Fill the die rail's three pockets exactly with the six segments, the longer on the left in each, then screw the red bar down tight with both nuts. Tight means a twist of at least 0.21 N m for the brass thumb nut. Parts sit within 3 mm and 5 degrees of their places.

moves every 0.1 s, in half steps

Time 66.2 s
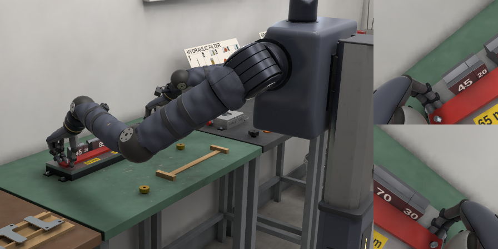C518 R470663735500600500419500559028t515523624i524566626m507566625r490542556l478542551e570600722 L407663648500600500581500441028t515475624i524432625m506432625r490458556l478459551e471618566

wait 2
L500502500
R501502499t504527492i498486496m499488496 Lt503474491i498514496m500513495r500499500
Rt501509498i499495499m499496499 Lt501491498i499505499m500504499
Rt500499500i500501500m500501500 Lt500501500i500499500m500499500r500501500
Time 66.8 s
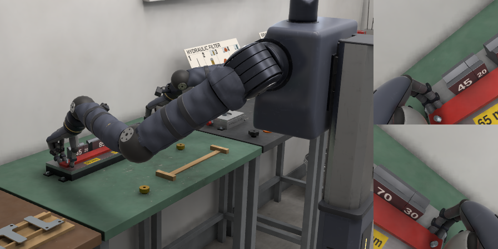C518 R470663735500600500419500559029t515523624i524566626m507567625r490542556l478542551e570600722 L407663648500600500581500441028t515476624i524432625m506432625r490457556l478459551e472618567

Rt500498500i500502500m500502500 Lt500502500i500498500m500498500r500501500
R500498500t500497500i500503500m501503500 L500500500t500503500i500496500m500497500
R503478497501496499500t500497500i500504500m500504500 L501486499t500504500i500496500m500496500
R506458495500490500500t500492500i500512500m500510500r500500503l500499501 L507466496500498500500t500510500i500490500m500490500r500500503l500500503
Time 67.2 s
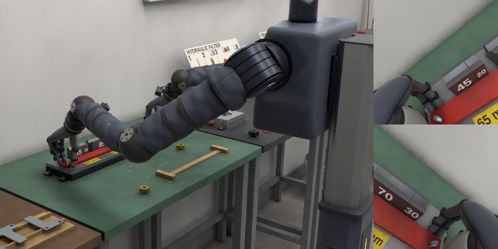C518 R471661734500600500419500558036t515519624i524570626m507570625r490542556l478542551e571599722 L407662648500600500581500441035t515479624i524428625m506428625r490458556l478459551e471618566

R515454483500480500500t500495500m500508500r500499504l500498505 L526454487500494500500t500507500i500493500m500492500r500501504l500501503
R526464475500470500500i500506500r500498507l500499504 L549460476500488500500t500504500i500496500m500496500r500501508l501502506
R529480470500464500500l500499503e539480518 L567480467500484500500l500501504e513518449
R529492470500462500500m499501500r500500504l500500502 L577498463500482500500l500500503
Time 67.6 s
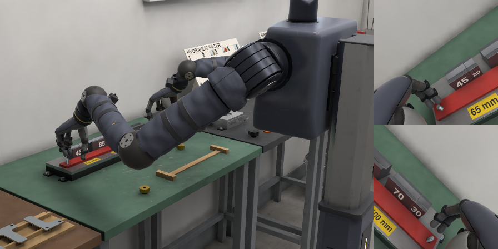C518 R475654730500600500409500541049t515515624i524579626m507578625r490540563l478540555e577595726 L417654643500600500585500448049t514485624i524422625m506421625r490460564l479460556e472620558

R528500468500462500500t500501500r500500502 L582508461499480499500r500500502l500500502
R531504468499462499500r500500502l501500502 L583510460499480499500l501501502
R531504468499464499500r500500502 L583510460499480499500
R529502470499464501500l500500502 L583510460499480499500r500500501
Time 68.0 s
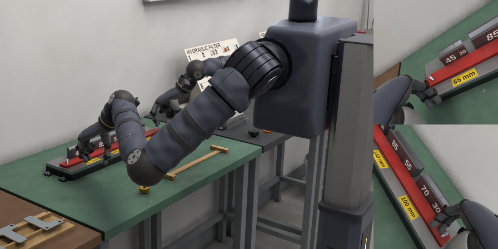C518 R481654723500600501401500514049t515515624i524579626m506579626r490540565l479540558e584593728 L435656635500600500592500461049t514485624i524422625m506422625r490460566l479461559e479626549

R529502470499462501500r500500501l500500502 L583510460499480499500l500500501
R529502470499462499500 L583510460500480500500e532524470
R528502468499462499500 L583512460500480500500e532522473
R529504470500464500500 L580512460499480499500e533522477
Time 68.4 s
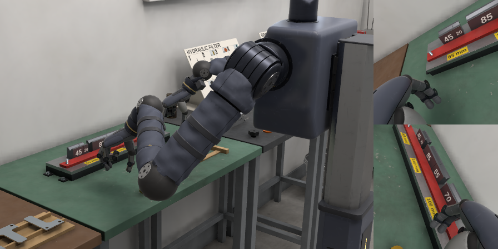C518 R488655716500600500401500485048t515515624i524579626m506579626r490540566l478540559e589593729 L453658626499600501597501475049t514485624i524422625m506422625r490460566l479461560e486632542

R529508470500464500500 L576510464499482499500
R526512472500466500500 L569508468499484499500
R519522479500476500500 L556506475499486499500
R512530489499486499500 L540506481499490499500
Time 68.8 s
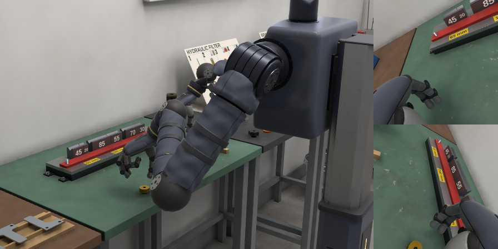C518 R493658710500600501407500463048t515515624i524579626m506579626r490540566l478540559e592593729 L467660619500600501599500487049t514485624i524422625m506422625r490460566l479461560e493636538

R504522496499492499500 L521504491
hold
R499500499
hold
hold
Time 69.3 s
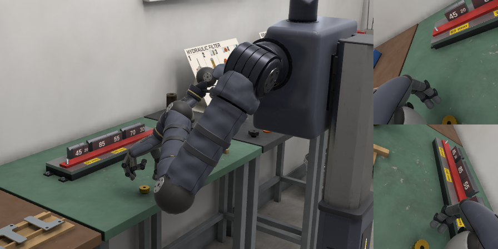C518 R494660710500600500409500459048t515515624i524579626m506579626r490540566l478540559e592595729 L470660618500600500599500489049t514485624i524422625m506422625r490460566l479461560e495637538

hold
Le482486498
Le455466493
Le438452493
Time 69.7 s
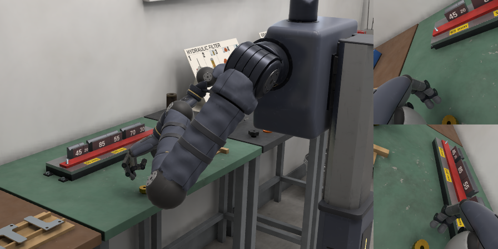C518 R494660710500600500409500459048t515515624i524579626m506579626r490540566l478540559e592595729 L470660618500600500599500489049t515485624i524422625m506422625r490460566l479461560e490634537

Le438446495
Le441444498
Le445444503
Le450444506
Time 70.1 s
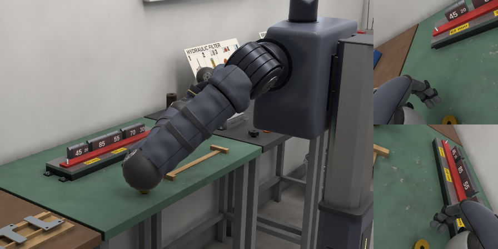C518 R494660710500600500409500459048t515515624i524579626m506579626r490540566l478540559e592595729 L470660618500600500599500489049t514485624i524422625m506422625r490460566l479461560e477622537

Le453442509
Le454438513
Le459440514
Le463440519
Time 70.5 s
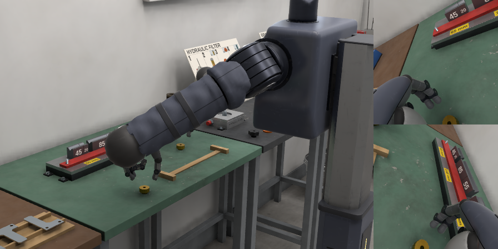C518 R494660710500600500409500459048t515515624i524579626m506579626r490540566l478540559e592595729 L470660618500600500599500489049t514485624i524422625m506422625r490460566l479461560e468609539

Le465440522
Le468440525
Le471438527
L501498501e474436530
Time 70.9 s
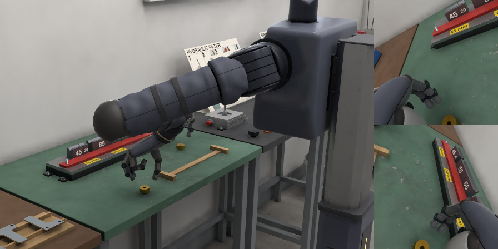C518 R494660710500600500409500459048t515515624i524579626m506579626r490540566l478540559e592595729 L470660618500600500599500489049t514485624i524422625m506422625r490460566l479461560e461596544

Le478436535
Le481436535
Le483434538
R500506500t500505500i500494499m500495499 L500506500t500495500i500505500m500505500e489446538
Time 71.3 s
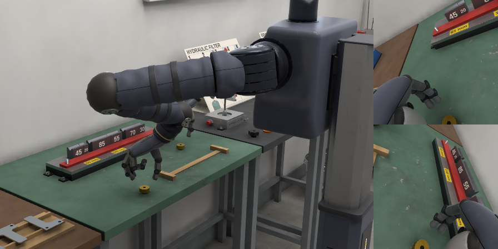C518 R494660710500600500409500459048t515515624i524579626m506579625r490540566l478540559e592595729 L470660618500600500599500489048t515485624i524422625m506422625r490460566l479461560e456582551

R500524500m500495499 L500524500e496478531
R501538499i500494500m500495500 L501538499t500495500i500505500m500505500
R501540499t500504500i500496500m500496500 L500538497t500496500i500505500m500505500
R501532499i500496500m500496500e494508497 L500532500t500496500i500505500m500505500
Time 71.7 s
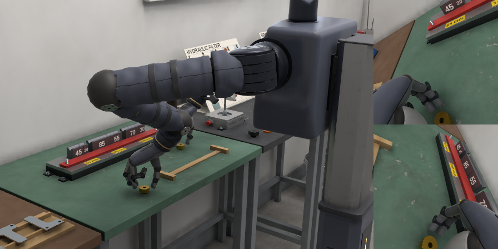C518 R494668710500600500409500459036t515521624i524571625m506572625r490540566l478540559e591598728 L470668618500600500599500489036t515479624i524429625m506429625r490460566l479461560e456582555

R500520500t500504500i500495500m500496500 L500520500t500496500i500505500m500505500
R500508500t500504500i500495500m500496500 L500510500t500496500i500505500m500505500
R500502500t500504500i500495500m500496500 L500502500t500496500i500505500m500505500
Rt500504500i500495500m500496500 Lt500496500i500505500m500505500
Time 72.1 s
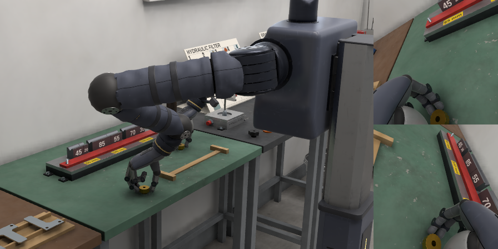C518 R494670710500600500409500459027t515525624i524566625m506567625r490540566l478540559e590598728 L470670618500600500599500489026t515476624i524435625m506434625r490460566l479461560e456584556

Rt500501500i500495500m500496500 Lt500501500i500505500m500502500
Rt500499500i499500500m500496500 Lt500497499i500501499m500501499
Rm500496500 Lt501491498i499502499m500503498r500500498l500500498
Rt500504499i499497499m501500500 Lt502485497i499504499m500505498r500500497
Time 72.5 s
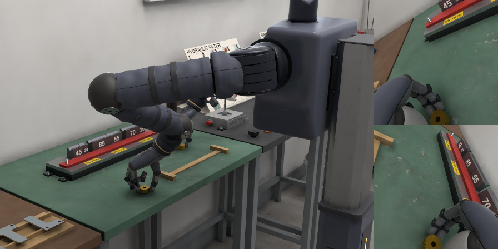C518 R494670710500600500409500459026t515523625i523565626m506564625r490540566l478540559e590598728 L470670618500600500599500489024t515475624i524435625m506435625r490460565l479461559e456584556

Rt500510498i500494499m500499499r500500498l501500499 Lt501486497i499506499l501500497
R500500500500498500500t500512498i500493499m500498499r500500497l501500497 L499498501500498500500i499507498m500506498r500500497l501499497
R501496501500488500500t501511498m500496499 L493496501500494500500m500507498r500500497
R501494501500480500500r500500497 L489494503500490500500l500500498
